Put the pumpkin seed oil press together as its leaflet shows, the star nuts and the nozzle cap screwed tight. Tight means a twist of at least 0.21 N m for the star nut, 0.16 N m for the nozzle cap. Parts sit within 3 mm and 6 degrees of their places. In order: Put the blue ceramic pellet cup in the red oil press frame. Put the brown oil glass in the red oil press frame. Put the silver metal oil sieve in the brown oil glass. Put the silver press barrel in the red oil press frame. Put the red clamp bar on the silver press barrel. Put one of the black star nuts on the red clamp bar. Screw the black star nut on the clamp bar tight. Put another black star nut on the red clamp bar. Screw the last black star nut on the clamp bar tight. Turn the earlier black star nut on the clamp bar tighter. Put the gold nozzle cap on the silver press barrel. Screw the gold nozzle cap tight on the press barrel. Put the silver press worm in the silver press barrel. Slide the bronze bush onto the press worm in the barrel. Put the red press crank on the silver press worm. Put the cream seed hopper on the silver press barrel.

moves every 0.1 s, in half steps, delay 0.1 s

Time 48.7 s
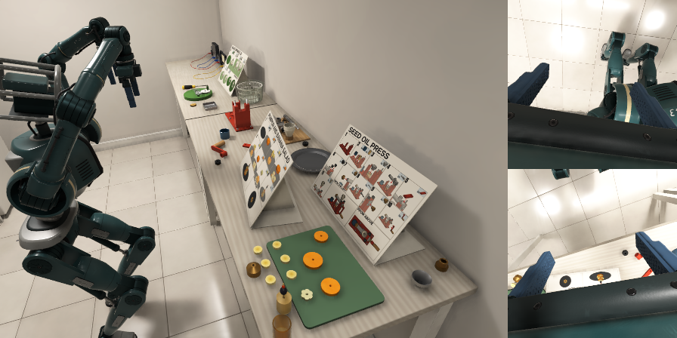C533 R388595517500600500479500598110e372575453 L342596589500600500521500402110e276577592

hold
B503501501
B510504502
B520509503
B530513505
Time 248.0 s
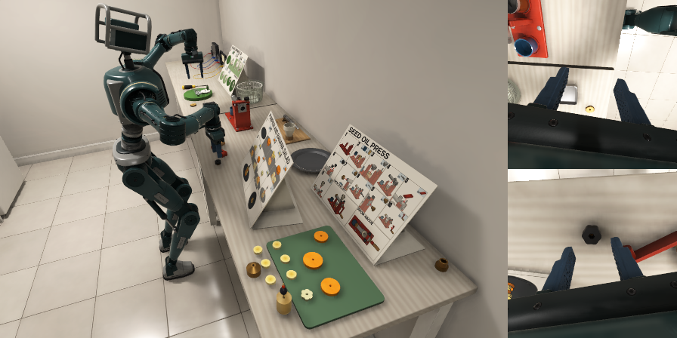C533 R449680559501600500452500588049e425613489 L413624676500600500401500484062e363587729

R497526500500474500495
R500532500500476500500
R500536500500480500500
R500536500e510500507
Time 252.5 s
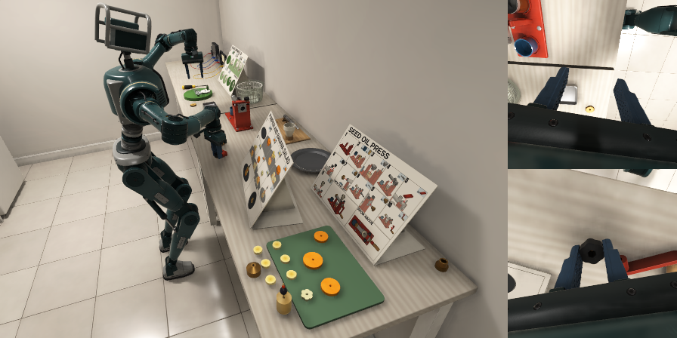C533 R449683560500600500433500574028e426613490 L413624675500600500401500484062e363586729

R511448559
R509442563e550472550
R508442564
R508444564500498500500
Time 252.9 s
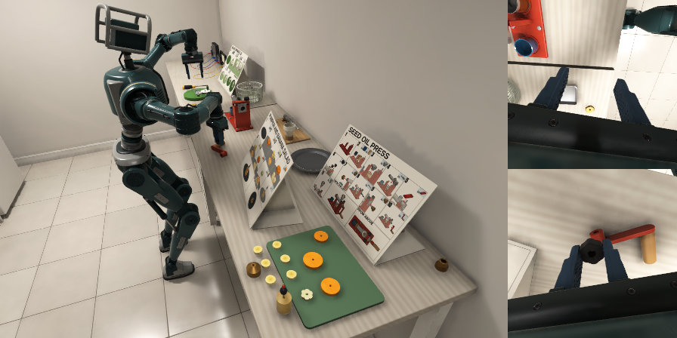C533 R451671574500600500433501574028e437609499 L413624676500600500401500484062e363587729

R509448566500496500500
R511454572501492502500
R512460576501490502500
R511462579500488500500e533470575
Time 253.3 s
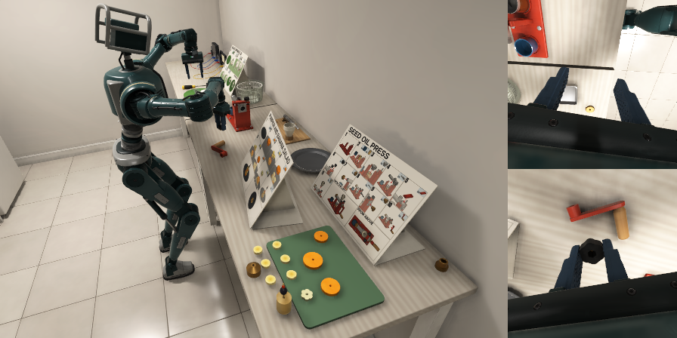C533 R453660588500600500430500571028e446603513 L413624675500600500401500484062e363587729

R512462580500488500500
R512464580502488499500
R512464580502488499500
R512466580502488499500
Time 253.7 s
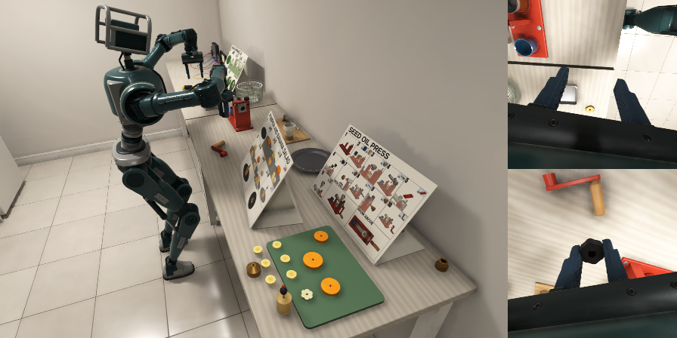C533 R456651608500600500423500564028e453597530 L413624676500600500401500484062e363587729

R512468580500488500500
R515472581500488500500
R518478581502488499500
R521492582502490499500e496492582
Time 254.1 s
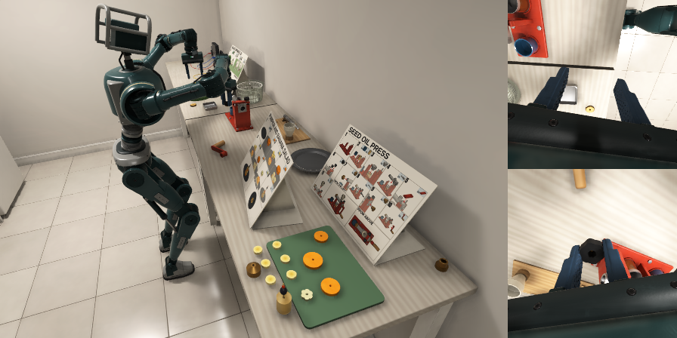C533 R459644626499600499417500556028e455594549 L413624676500600500401500484062e363587729

R522502583502490499500
R525508584502490499500
R525514581502490499500
R522514563500492497500
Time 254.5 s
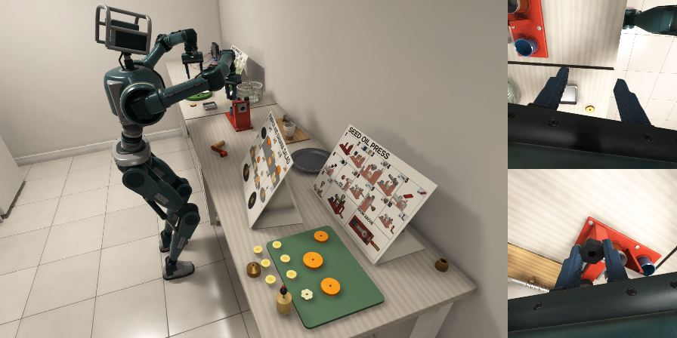C533 R464644645499600500413499550028e454594568 L413624676500600500401500484062e363587729

R515510544500494497500
R508506521
hold
hold
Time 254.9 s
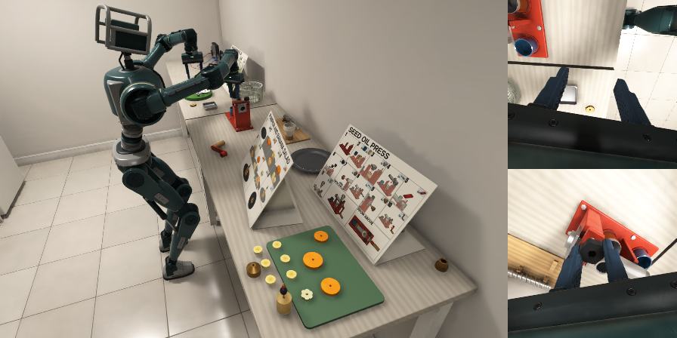C533 R467646653500600500411500546028e451596579 L413624676500600500401500484062e363587729

R500500500
hold
R500502500
R500506500
R500510500
R499514498
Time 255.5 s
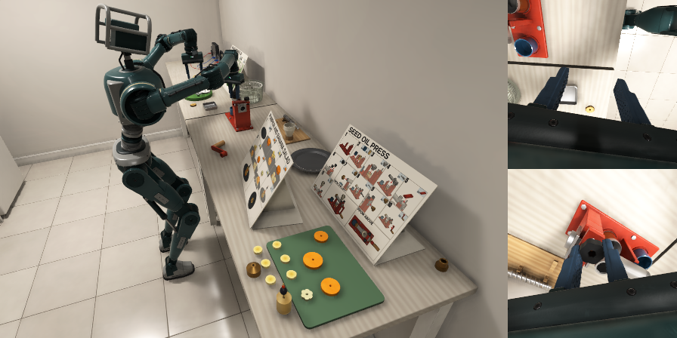C533 R467647653500600500411500546028e451596579 L413624675500600500401500484062e363587729

R499514498
R502512499
R502510499
R500506500
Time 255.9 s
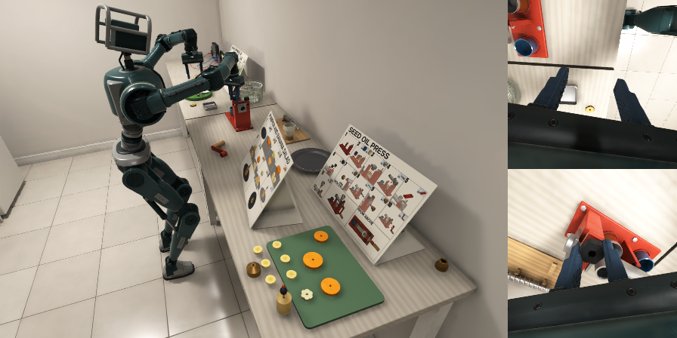C533 R467650653500600500411500546028e452598579 L413624675500600500401500484062e363587729

hold
hold
R500502500
hold
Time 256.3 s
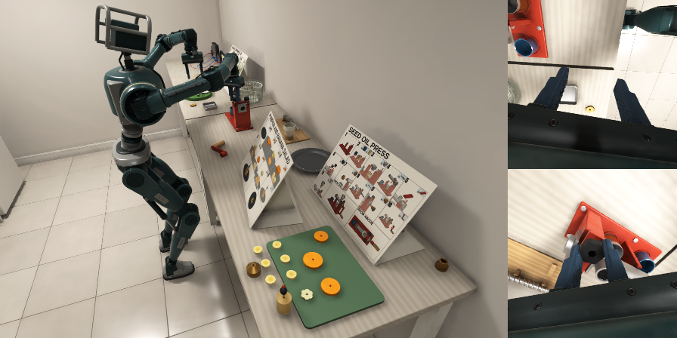C533 R467651653500600500411500547028e452598579 L413624676500600500401500484062e363587729

R500504500
R500506500
hold
R503504500
hold
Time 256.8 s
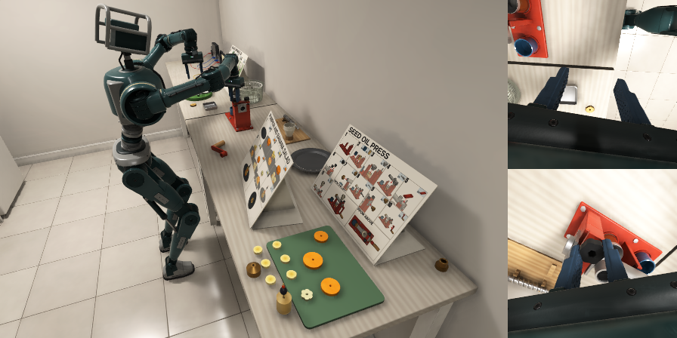C533 R467651653500600500411500546028e452598579 L413624675500600500401500484062e363587729

hold
R501504502500516500500
R501504502500534500500
R501504502500552500500
R501504502500566500500
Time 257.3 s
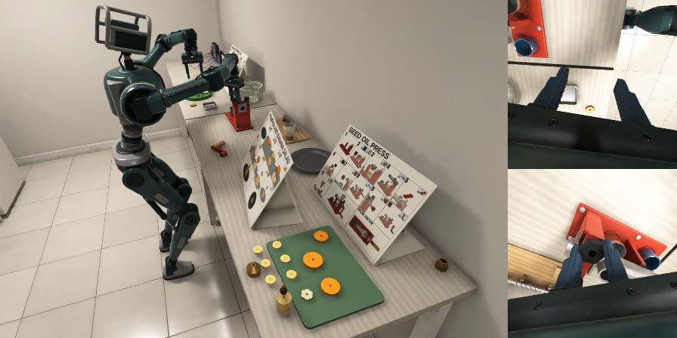C533 R467651653500600500418500557028e452598579 L413624675500600500401500484062e363587729

R501504502500572500500
R501504502500574500500
R501504502500574500500e497490500
R501506502500574500500
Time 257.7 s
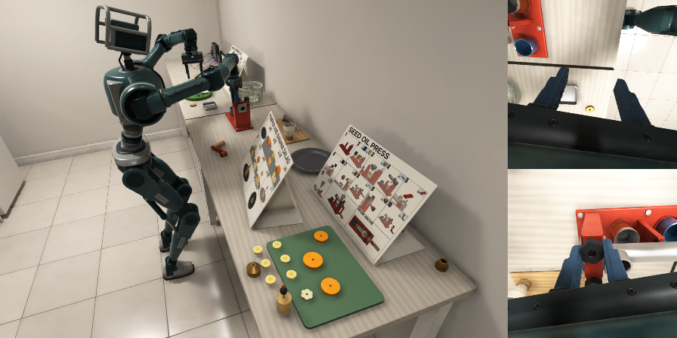C533 R467651652500600500451500587028e452597579 L413624675500600500401500484062e363587729

R501506502500574500500
R501504502500572500500
R501506502500572500500
R500506500500574500500
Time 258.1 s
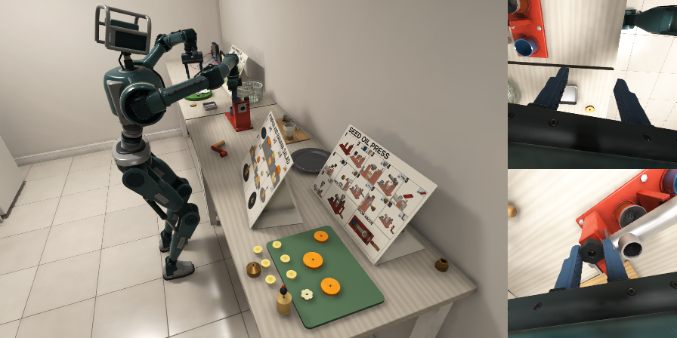C533 R467651652500600500511500599028e451596579 L413624675500600500401500484062e363587729

R500506500500574500500
R501506502500574500500
R501506502500574500500
R501506502500574500500e497488500
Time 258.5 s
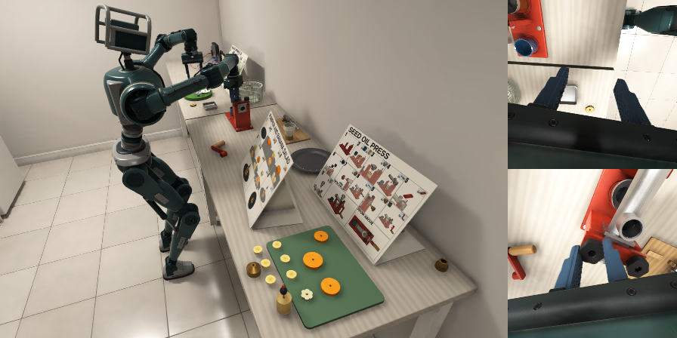C533 R467651651500600500563500578028e451594579 L412624675500600500401500484062e363587729

R501506502500574500500
R501506502500574500500
R501506502500574500500
R501506502500570500500
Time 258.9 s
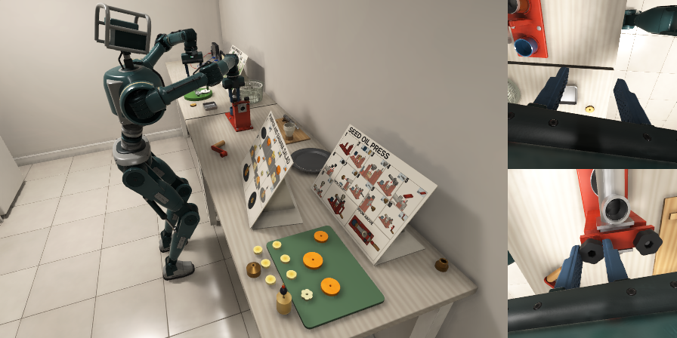C533 R466651651500600500594500533028e450592579 L412624675500600500401500484062e363586729

R501506502500558500500
R501506502500542500500
R501506502500524500500
hold
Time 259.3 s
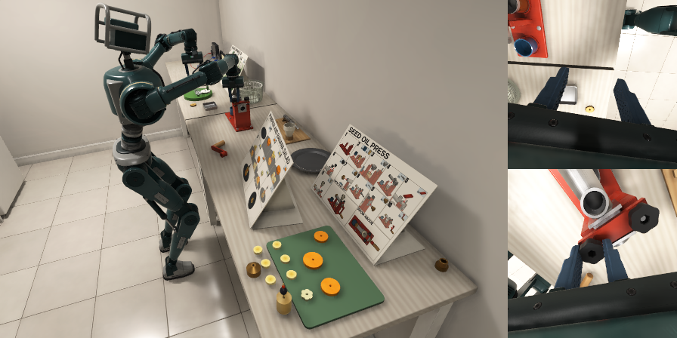C533 R466651651500600500600500493028e450591579 L412624675500600500401500484062e363586729

hold
R501506502500516500500
R502506503500534500500
R502506503500552500500
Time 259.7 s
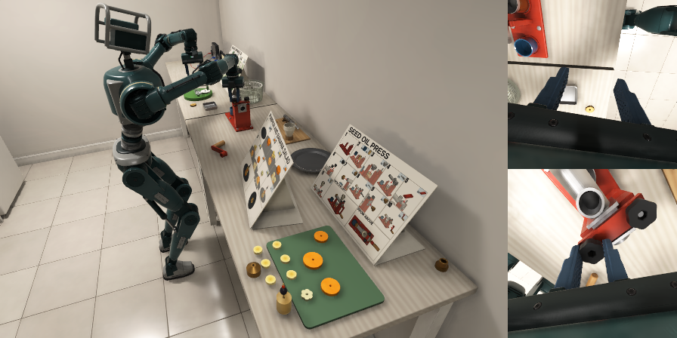C533 R466651651500600500599500485028e450591579 L412624675500600500401500484062e363586729

R502506503500566500500
R502506503500572500500e492486503
R502506503500574500500
R502506503500574500500
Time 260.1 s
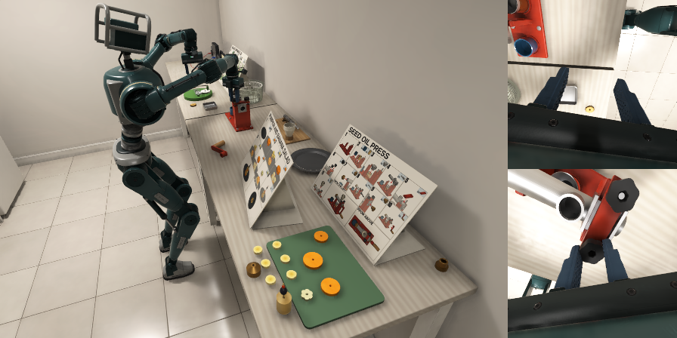C533 R466651652500600500584500446028e449588579 L412624675500600500401500484062e363587729

R502506503500574500500
R502506503500572500500
R504506502500574500500
R504506502499574498500
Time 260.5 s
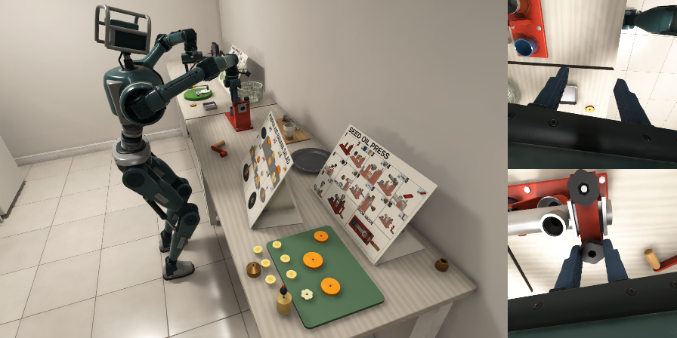C533 R465652652499600500536500407028e448586580 L412624675500600500401500484062e363587729

R504506502499574498500
R504506502500574500500
R503506500500574500500
R503506500500574500500
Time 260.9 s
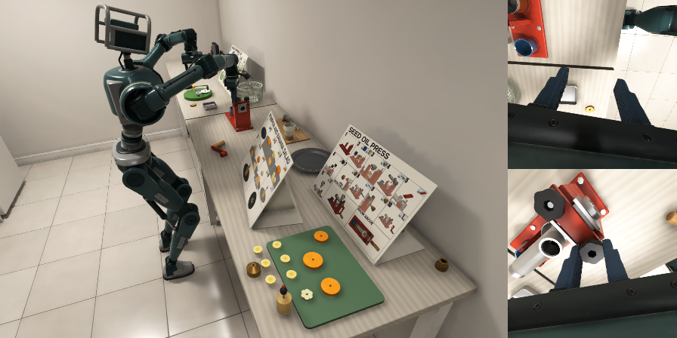C533 R465652653500600500481500402028e447584581 L412624675500600500401500484062e363587729

R503506500500574500500
R503506500500572500500
R503506500500574500500e487486510
R503508500500574500500
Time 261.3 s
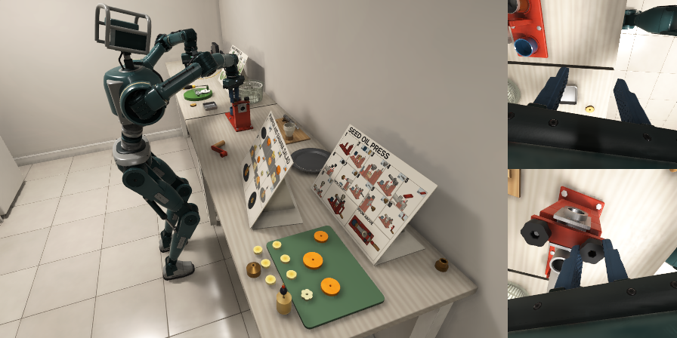C533 R466652653500600500432500427028e445582582 L412624675500600500401500484062e363587729

R503508500499572498500
R503508500500558500500
R503506500500542500500
R503506500500524500500
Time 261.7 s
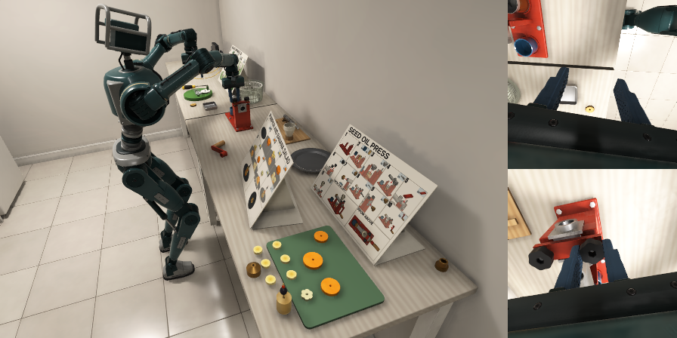C533 R466652653500600501405500469028e443579583 L412624675500600500401500484062e363587729

hold
hold
R503506500500500500515
R503506500500500500513
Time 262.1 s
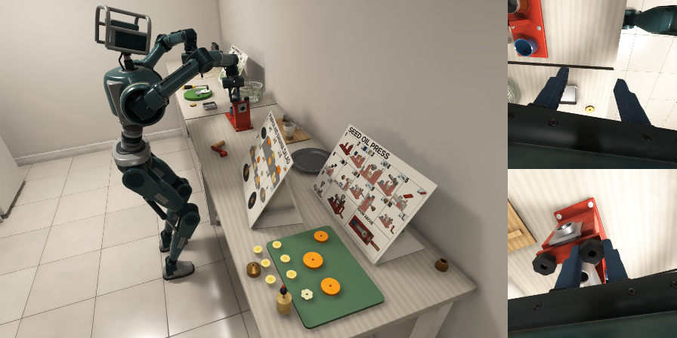C533 R466652653500600501402500479028e442578583 L412624675500600500401500484062e363587729

hold
hold
R497500500
hold
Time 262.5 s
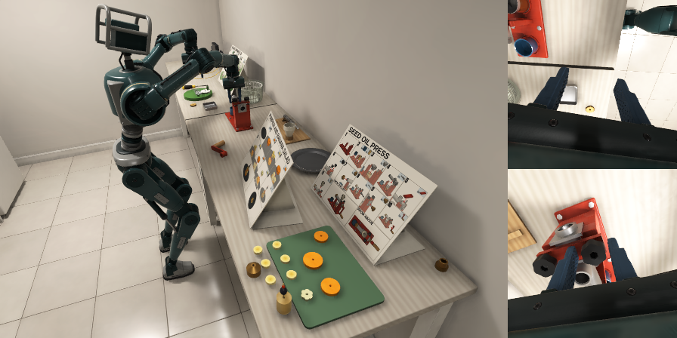C533 R467652653500600500402500479041e443579584 L413624676500600500401500484062e363587729

hold
hold
R500500500500480500500
R500500500499456498500
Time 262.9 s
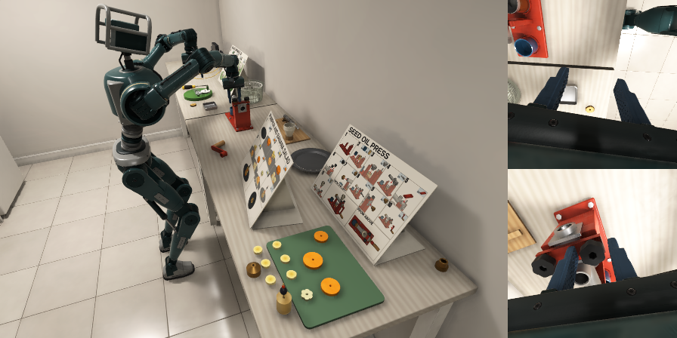C533 R467652653500600501403500477041e443579583 L413624676500600500401500484062e363587729

R500500500499430498500
R500500500498412501500
R500500500498404501500
R502500499500404500500
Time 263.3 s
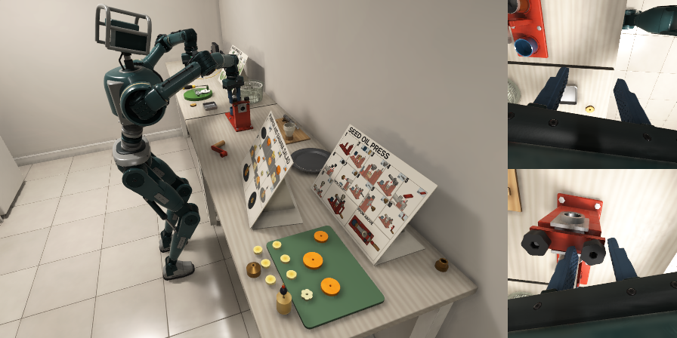C533 R466652653500600500431500428041e444581583 L413624675500600500401500484062e363587729

R500498500500402500500
R500498500500402500500
R500500500500404500500
R502500499500404500500
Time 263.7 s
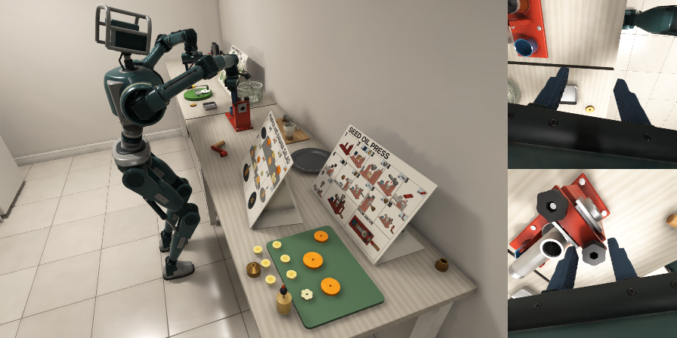C533 R466652653500600500498500400041e447585581 L413624676500600500401500484062e363587729

R500500500500402500500e506508495
R498500501500404500500
R500500500500404500500
R500502500501404502500
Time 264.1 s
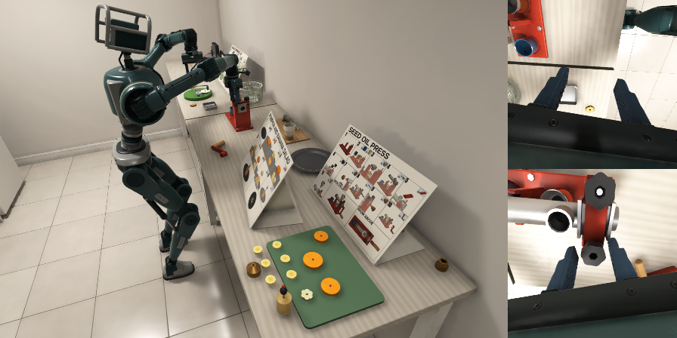C533 R466652652500600500560500420041e448587580 L413624675500600500401500484062e363586729

R500500500501404502500
R502500499500404500500
R500500500500404500500
R500500500500402500500
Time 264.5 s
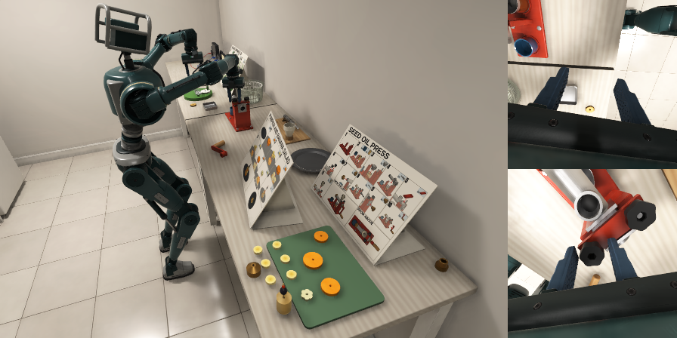C533 R466652652500600500600500491041e450591579 L413624675500600500401500484062e363587729

R500500500500402500500
R500500500500402500500e502504499
R499500498500402500500
R499500498500402500500
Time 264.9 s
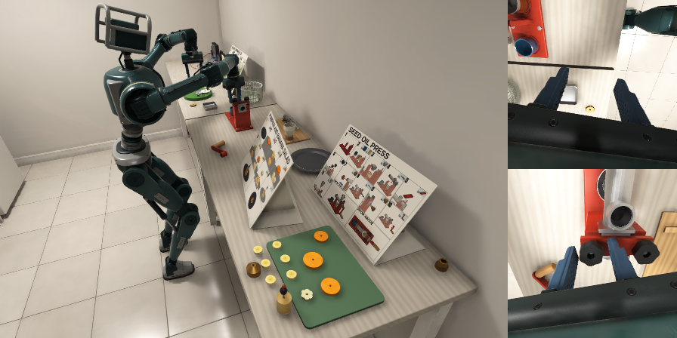C533 R467652652500600500579500561041e451593579 L413624675500600500401500484062e363586729

R500502500500404500500
R500502500500404500500
R498500501500404500500
R500500500500404500500
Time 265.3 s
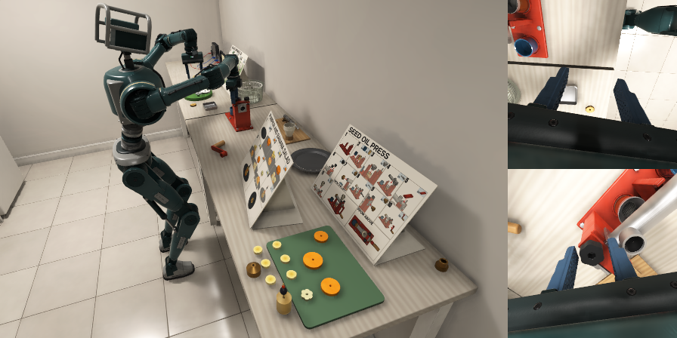C533 R467652652500600500517500599041e451596579 L413624676500600500401500484062e363586729

R500500500500402500500
R500500500500406500500
R500500500500424500500
R500500500500446500500
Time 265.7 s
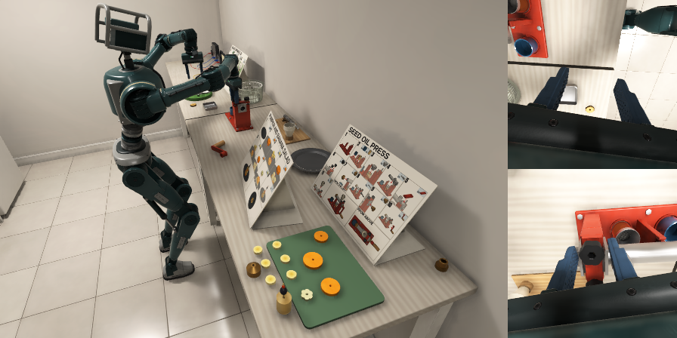C533 R467652652500600500448500585041e452598578 L413624676500600500401500484062e363586729

R500500500500472500500
R500500500500492500500
hold
hold
R500500500500500500495
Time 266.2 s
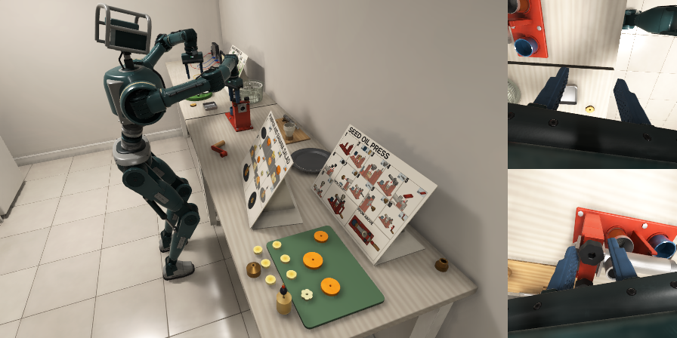C533 R467652652500600500433500574041e452598578 L413624676500600500401500484062e363586729

hold
R500500500500500500495
hold
R500500500500500500495
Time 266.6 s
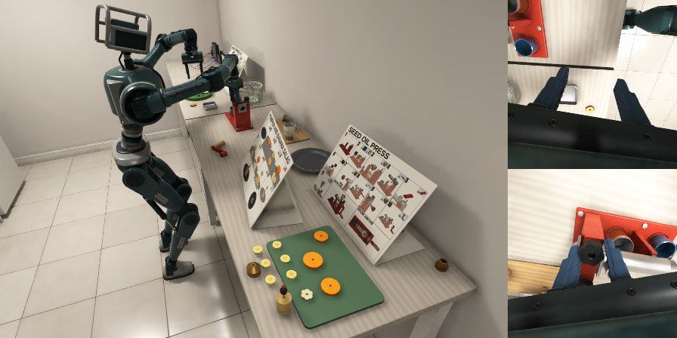C533 R467652652500600500433500574032e452598578 L413624676500600500401500484062e363586729

hold
R500500500500500500495
hold
R500500500500500500495
hold
R500500500500500500504
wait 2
R500500500500516500500
R500500500500536500500
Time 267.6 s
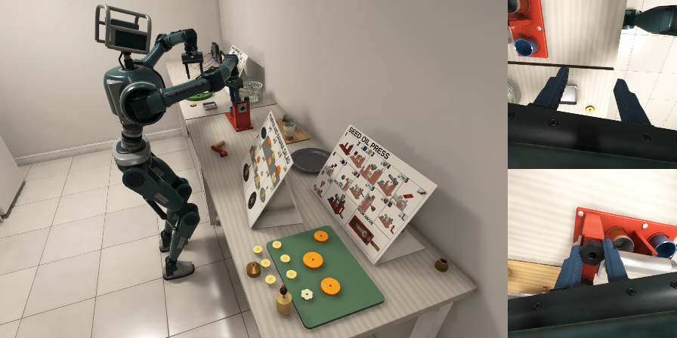C533 R467652652500600500433500574028e452598578 L413624676500600500401500484062e363586729

R500500500500554500500e497488502
R500500500500568500500
R500500500500574500500
R500500500500574500500
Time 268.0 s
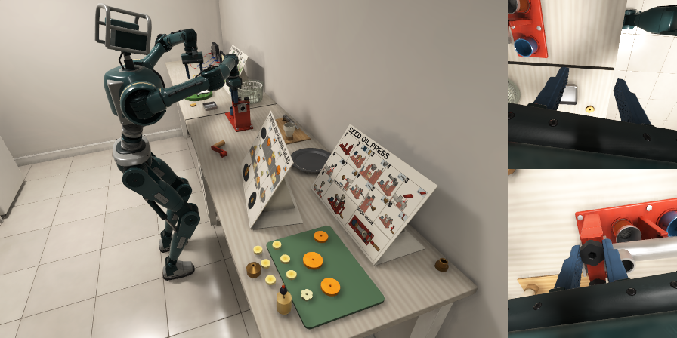C533 R467652652500600500459500591028e452597578 L413624675500600500401500484062e363587729

R500500500500574500500
R500500500500576500500
R500500500500576500500
R500500500500574500500
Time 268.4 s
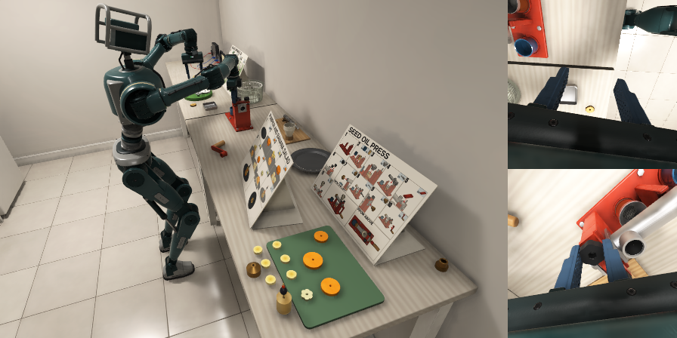C533 R467652652500600500523500597028e451596578 L413624675500600500401500484062e363587729

R500500500500576500500
R500500500500576500500
R500500500500576500500
R500500500500574500500e495486504
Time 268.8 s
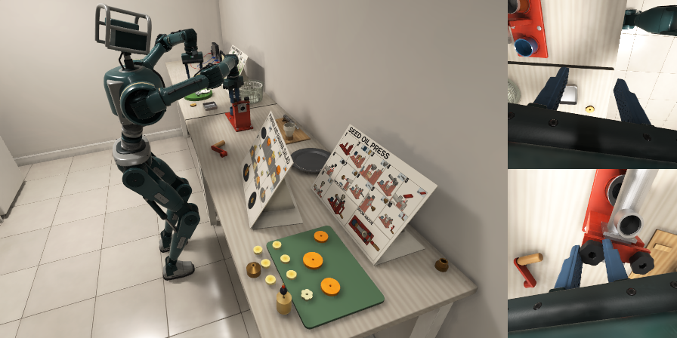C533 R466652651500600500573500568028e451594578 L413624675500600500401500484062e363587729

R500500500500576500500
R500500500500576500500
R500500500500576500500
R500500500500574500500
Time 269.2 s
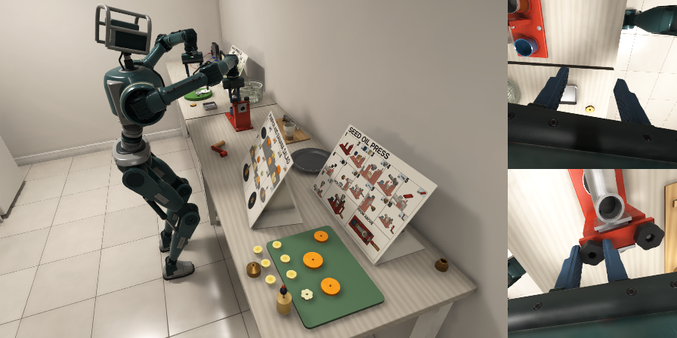C533 R466652651500600500597500524028e450592579 L413624676500600500401500484062e363587729

R501500502500574500500
R501502502500574500500
R501500502500576500500
R501500502500576500500
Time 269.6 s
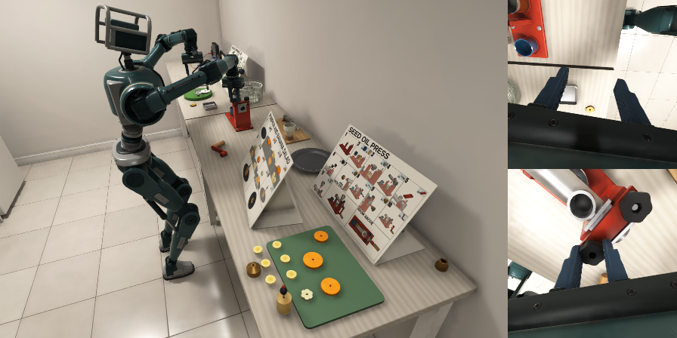C533 R466652652500600500592500461028e450590579 L413624675500600500401500484062e363587729

R501500502500576500500
R501500502500576500500e494484505
R501500502500576500500
R501500502500576500500
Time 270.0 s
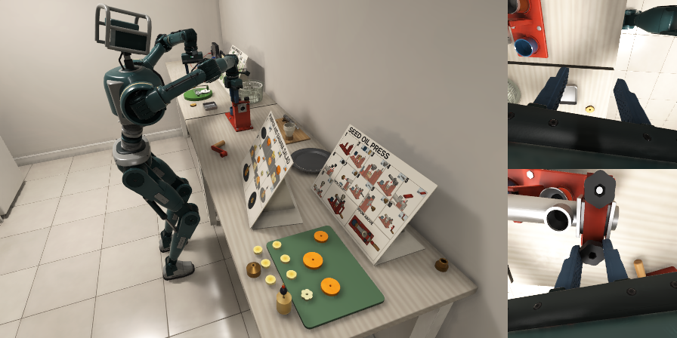C533 R466652652500600500555500416028e449588580 L413624675500600500401500484062e363587729

R501500502500574500500
R501500502500574500500
R501500502500574500500
R501500502500576500500
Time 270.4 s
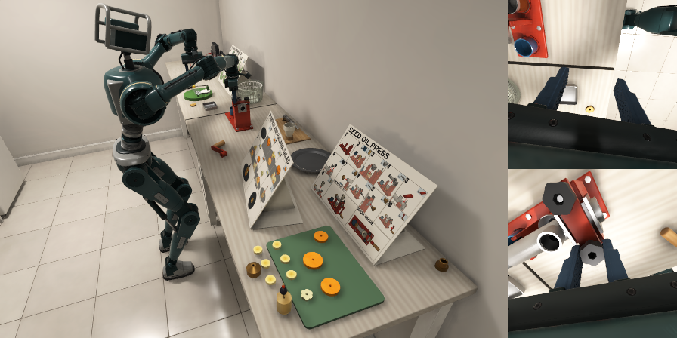C533 R466652652500600500500500400028e447585580 L413624675500600500401500484062e363587729

R501500502500576500500
R501500502500574500500
R501500502500576500500e488484507
R501500502500576500500
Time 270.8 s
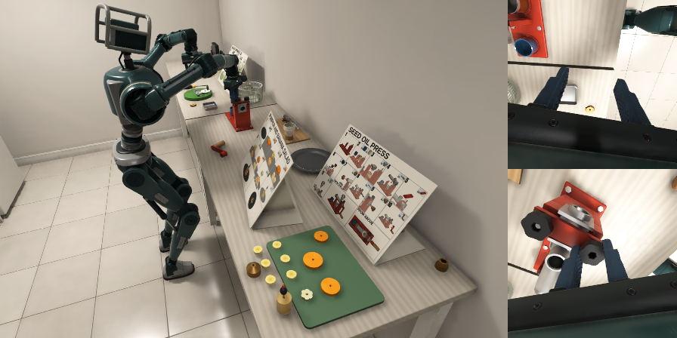C533 R466652653500600500445500416028e446583581 L413624675500600500401500484062e363587729

R501500502500576500500
R500500500500572500500
R502500499500558500500
R502500499500542500500
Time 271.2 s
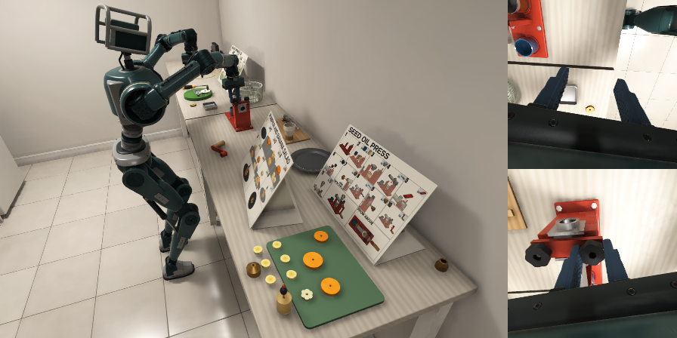C533 R466652653500600500408500460028e444580583 L413624675500600500401500484062e363587729

R502500499500524500500
hold
hold
R502500499500500500514
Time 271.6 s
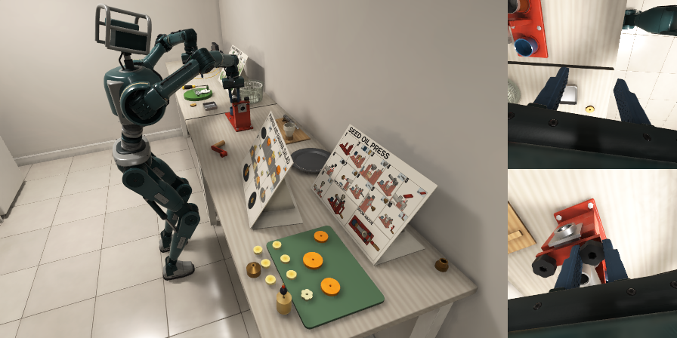C533 R466652653500600500402500479028e443579583 L413624676500600500401500484062e363587729

R502500499500500500513
hold
hold
hold
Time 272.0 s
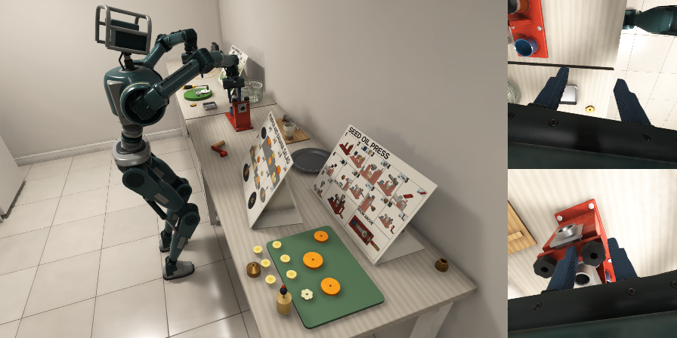C533 R467652652500600500402500479041e443579583 L413624676500600500401500484062e363587729

hold
hold
hold
R498500501
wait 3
R500500500500478500500
R500500500500454500500
R500500500500432500500
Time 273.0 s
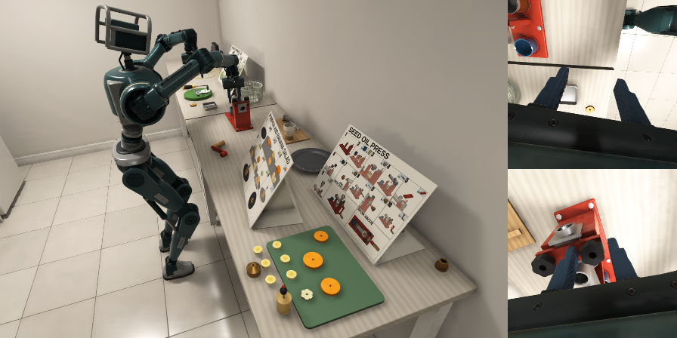C533 R466652653500600500404500472041e443579583 L413624676500600500401500484062e363587729

R500500500500414500500
R500500500500404500500
R500500500500404500500
R500502500500404500500
